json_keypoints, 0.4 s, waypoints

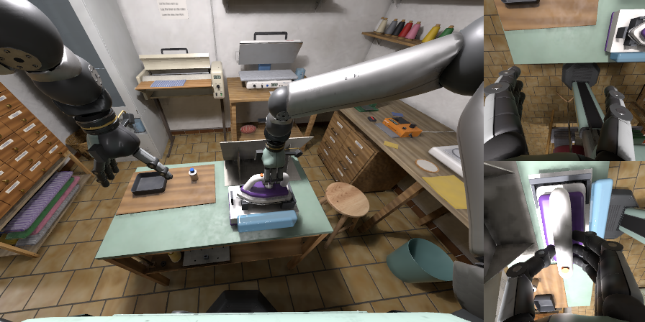R 526 -107 227, 0 0 -100, -100 -10 0, 22, tips 0 -21 145, 23 19 146, 0 19 146, -23 19 146. L 406 267 382, 0 0 -100, 0 -100 0, 126, tips 0 76 145, 23 -74 147, 0 -74 147, -23 -74 147. Base. Camera 136 0 705, 70 -1 -71, -1 -100 0
{"right": {"points": [525.8, -107.1, 346.6, 546.9, -105.2, 226.6, 504.6, -109.4, 226.6], "thumb": [0.0, -21.3, 144.5], "index": [23.0, 18.9, 146.5], "middle": [0.0, 18.9, 146.5], "ring": [-23.0, 18.9, 146.4]}, "left": {"points": [406.4, 267.3, 502.0, 406.3, 194.1, 382.1, 406.1, 340.2, 382.0], "thumb": [0.0, 75.7, 144.9], "index": [23.0, -74.1, 146.5], "middle": [0.0, -74.1, 146.5], "ring": [-23.0, -74.1, 146.5]}, "base": [0.0, 0.0, 0.000]}

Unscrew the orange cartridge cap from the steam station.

{"right": {"points": [526.3, -106.4, 355.5, 539.6, -105.2, 235.5, 513.0, -107.9, 235.5], "thumb": [0.0, 9.2, 129.2], "index": [23.0, 1.9, 139.4], "middle": [0.0, 1.9, 139.4], "ring": [-23.0, 1.9, 139.4]}, "left": {"points": [406.5, 267.0, 502.0, 406.5, 194.0, 382.0, 406.4, 340.1, 382.0]}, "base": [-0.1, -0.2, 0.000]}
